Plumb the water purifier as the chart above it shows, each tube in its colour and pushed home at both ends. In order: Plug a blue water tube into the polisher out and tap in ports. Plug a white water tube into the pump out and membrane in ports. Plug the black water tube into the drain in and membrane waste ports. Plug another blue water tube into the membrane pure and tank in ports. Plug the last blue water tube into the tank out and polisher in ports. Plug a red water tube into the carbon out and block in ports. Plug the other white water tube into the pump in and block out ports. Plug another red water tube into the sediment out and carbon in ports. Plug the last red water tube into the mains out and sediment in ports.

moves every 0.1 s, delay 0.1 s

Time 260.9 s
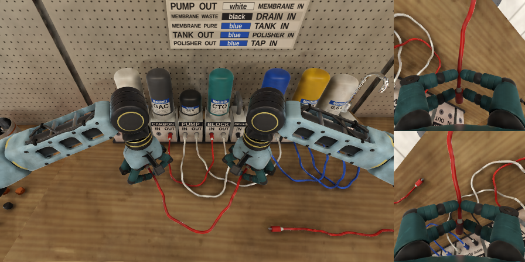C544 R534606318502600499422502562002t519492609i519509609m481514608r481487608e602566288 L468607319500600500421500438001t519508609i519491609m481487608r481513608e401568287 E500545

B502510500
B502510500
B502510500
B502510500
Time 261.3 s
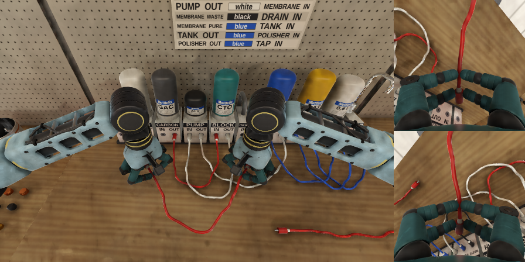C544 R534606317502600499422502562002t519492609i519509609m481514608r481487608e602566288 L468607319500600500421500438001t519508609i519491609m481487608r481513608e402568287 E500545

B501509500
B501508500
B501507500
B501506500
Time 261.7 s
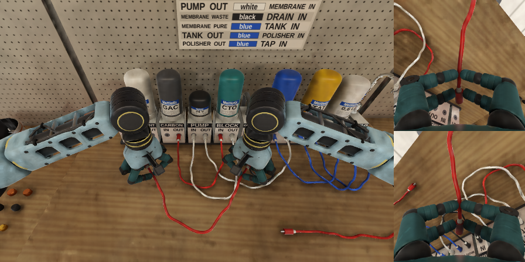C544 R534606317502600499422502562002t519492609i519509609m481514608r481487608e602566288 L468607319500600500421500438001t519508609i519491609m481487608r481513608e402568287 E500545

B501505500
hold
B501502500
B502508500
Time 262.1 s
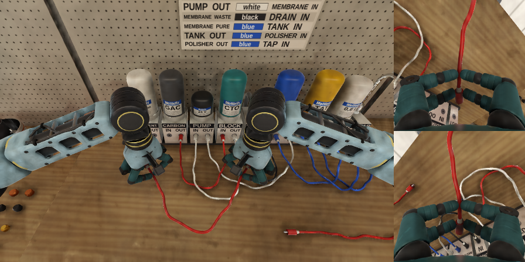C545 R534606317502600499422502562002t519492609i519509609m481514608r481487608e602566288 L468607319500600500421500438001t519508609i519491609m481487608r481513608e401568287 E500545

B504522500
B507537500
B509548500
R493499500 B510553500
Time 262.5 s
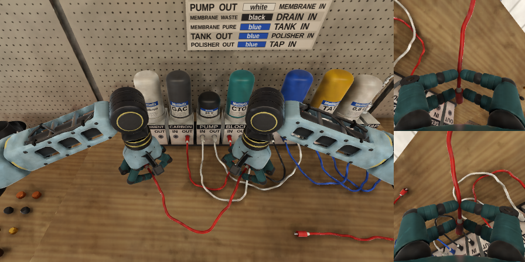C544 R532606318501600499422502562002t519492609i519509609m481514608r481487608e601566288 L467606319499600500421499438001t519508609i519491609m481487608r481513608e401568287 E500545

B510554500
B509549500
B507538500
B505524500
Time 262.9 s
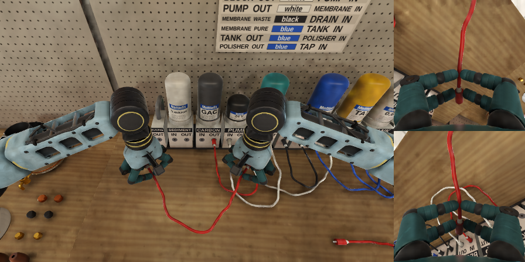C545 R534606317502600499422502562002t519492609i519509609m481514608r481487608e605566287 L468607319500600500421500438001t519508609i519491609m481487608r481513608e404568286 E500545

hold
hold
hold
hold
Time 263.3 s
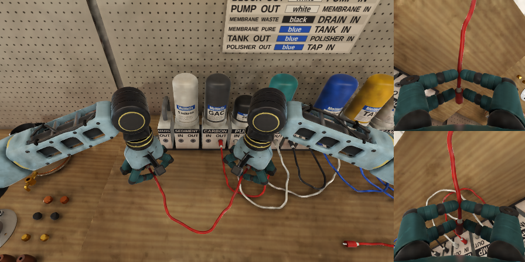C544 R534606317501600499422502562002t519492609i519509609m481514608r481487608e601566288 L468606319499600500421499438001t519508609i519491609m481487608r481513608e401568287 E500545

hold
hold
hold
hold
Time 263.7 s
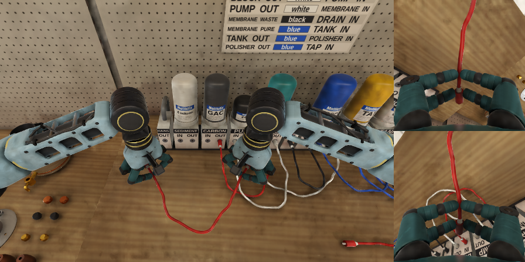C545 R534606318502600499422502562002t519492609i519509609m481514608r481487608e602566288 L468607319500600500421500438001t519508609i519491609m481487608r481513608e401568287 E500545

R502500502500498500500 L506499501500502500500
R503500505500495500500 L510499504500505500500e509494508
R505500510500491500500 L516499509500508500500e514490513
R508500512501488500500 L520500513501511500500e518490515
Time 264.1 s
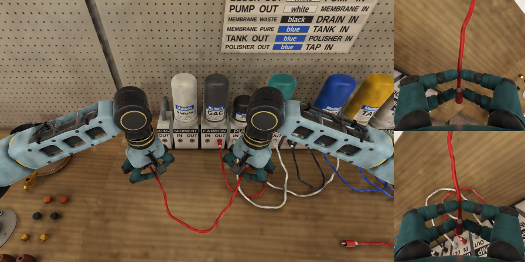C544 R534606319502600499419502559002t519492609i519509609m481513608r481487608e601566288 L470607320500600499419499442001t519508609i519491609m481487608r481513608e403567289 E500545

R509501514501487500500 L523501516501513500500
R509501514501486500500 L524502517501513500500
R509502515501487500500 L524503517501513500500
R508502515501487499500 L523504518501513500500
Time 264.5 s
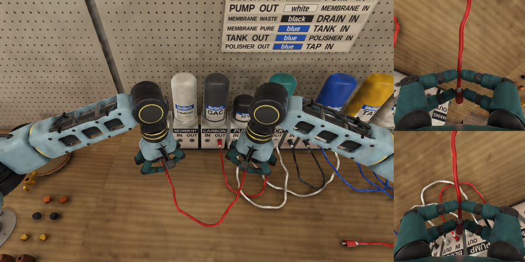C545 R537606323502600499412502547002t519492609i519509609m481513608r481487608e602565288 L477607325499600500412499452001t519508609i519491609m481487608r481513608e408565292 E500545

R508503515501488499500 L521505518501514500500
R507504515501488499500 L519505519501514500500
R506504515501489500500 L518506518501513500500
R506504515501489500500 L517507517501513500500
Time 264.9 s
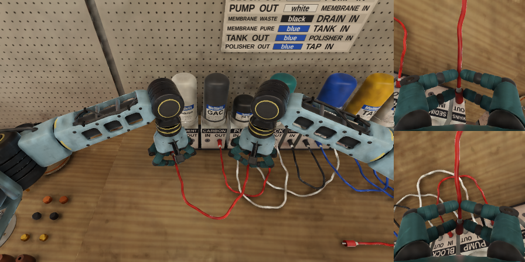C545 R540607329503600500406502535002t519492609i519509609m481513608r481487608e602565288 L483608332499600500406499466001t519508609i519491609m481487608r481513608e416565296 E500545

R506504515500489500500 L516508517501513500500
R506505515500490500500 L516509518501513500500
R505507515500490500500 L516510518501514500500
R504508514501491500500 L515513518501515500500
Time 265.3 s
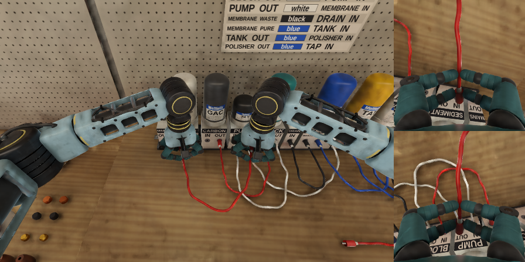C545 R542609335502600500403502522002t519492609i519509609m481513608r481487608e601565289 L489612339498600500402499482001t519508609i519491609m481487608r481513608e424565299 E500545

R505509513501491500500 L514516518501515499500
R505509512501492500500 L512519518501514499500
R505509512501493500500 L510521517501511499500
R504509511500493500500 L508522516501508500500
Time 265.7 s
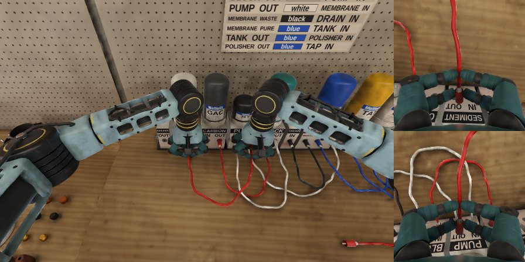C545 R544612339502600501401502513002t519492609i519509609m481513608r481487608e600566289 L494617345499600501400499498001t519508609i519491609m481487608r481513608e431566300 E500545

R503509510500494500500 L506523516501505500500
R502509509500495500500 L503524515
R502507507501496500500 L502522513
R501505504 L501518509
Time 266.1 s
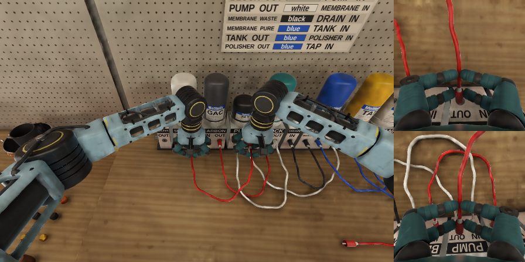C545 R545615342502600501400502507002t519492609i519509609m481513608r481487608e599566289 L495624349499600501400499502001t519508609i519491609m481487608r481513608e435568300 E500545

R500503502 L500512505
hold
hold
hold
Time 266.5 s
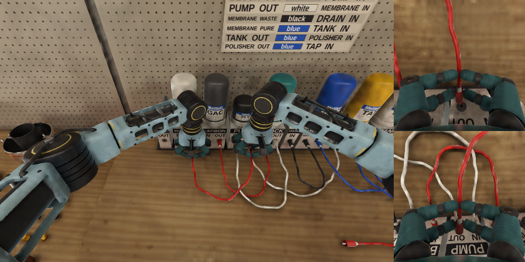C545 R545616344502600502400502506002t519492609i519509609m481513608r481487608e598567290 L496628351499600501400499502001t519508609i519491609m481487608r481513608e438569300 E500545

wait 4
R498499499 L499498498
hold
hold
L499499499
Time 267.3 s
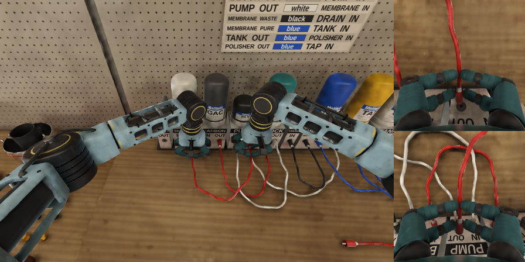C545 R545616344502600502400502506002t519492609i519509609m481513608r481487608e598567290 L496628351499600501400499502001t519508609i519491609m481487608r481513608e437569300 E500545

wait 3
L497500500
L496500502
L496500504
L497500505
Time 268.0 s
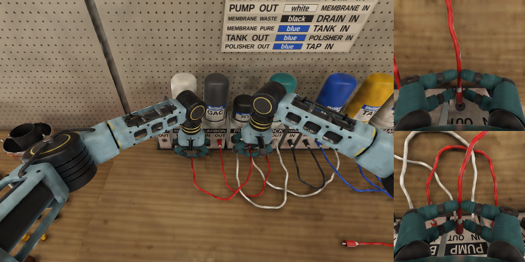C545 R545616344502600502400502506002t519492609i519509609m481513608r481487608e598567290 L495628352499600501400499502001t519508609i519491609m481487608r481513608e437569300 E500545

L499500505
L499499505
L499499505
L499499505
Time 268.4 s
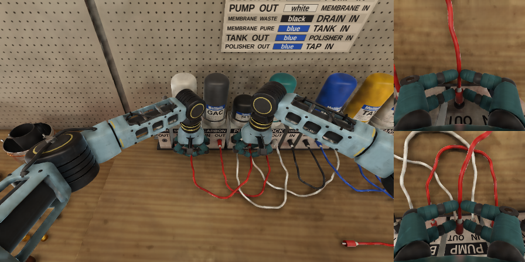C545 R545616344502600502400502506002t519492609i519509609m481513608r481487608e598567290 L495628354499600501400499502001t519508609i519491609m481487608r481513608e438569300 E500545

hold
hold
hold
hold
L499500501t500496497i500506496m500506497r500495497
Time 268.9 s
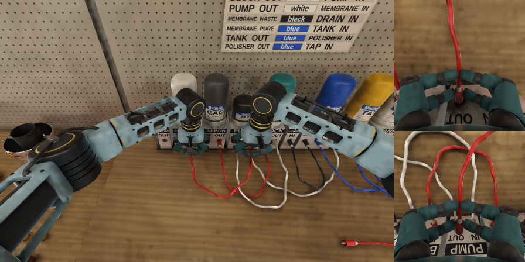C544 R545616344502600502400502506002t519492609i519509609m481513608r481487608e598567290 L495628355499600502400499502001t519508609i519491609m481487608r481513608e440569301 E500545

L499500501i500507496r500494497
L499500502
L498500504
L498500505
L498500506
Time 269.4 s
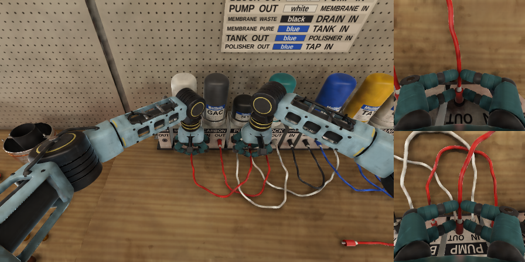C544 R545616344502600502400502506001t519492609i519509609m481513608r481487608e598567291 L495628356499600502400499502001t519508609i519491609m481487608r481513608e440569301 E500545

L498500507
L498500507
L498500507
L499500506
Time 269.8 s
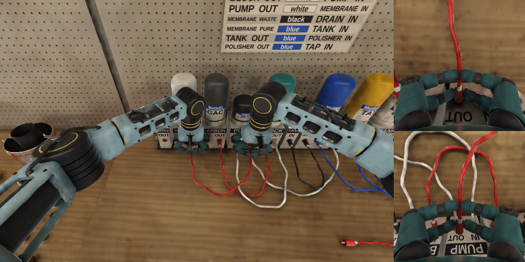C544 R545616344502600502400502506001t519492609i519509609m481513608r481487608e598567291 L495628358499600502400499502001t519508609i519491609m481487608r481512608e441569301 E500545

Lt500495497
Lt500497498i500504497m500503498r500497498
hold
hold
L499501502
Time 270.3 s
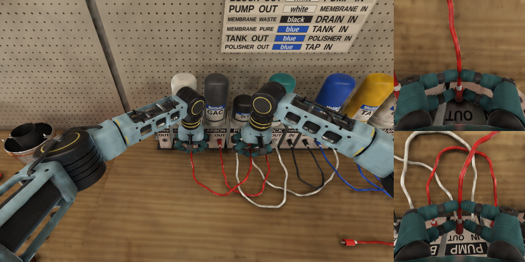C544 R545616345502600502400502506001t519492609i519509609m481513608r481487608e598567291 L495628358499600502400499502001t519508609i519491609m481487608r481512608e442569302 E500545

L499500501
L499500499
L499500498
L499500497
